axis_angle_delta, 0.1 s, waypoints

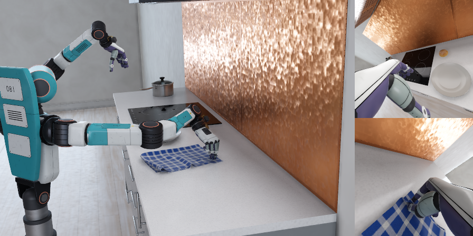R 545 -591 930, -1 -5 -100, -25 -97 5, 0, tips 16 42 123, 16 59 122, 6 38 88, -9 31 78, -18 32 70. L 559 -54 1314, 0 0 -100, -100 0 0, 93, tips 15 10 122, 21 -103 119, 4 -105 123, -13 -106 119, -28 -102 98. Camera -1070 -1525 1615, 79 55 -26, 56 -83 -5

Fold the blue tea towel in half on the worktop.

right position: 0.1 0.0 -0.2; rotation: -0.45 0.81 0.37 0.1; gripper: 0.1; thumb: -0.1 0.6 -0.2; index: -0.1 0.5 0.1; middle: 0.0 -0.1 -0.1; ring: 0.1 0.0 -0.1; little: 0.1 0.0 0.0
left position: 0.2 0.0 0.0
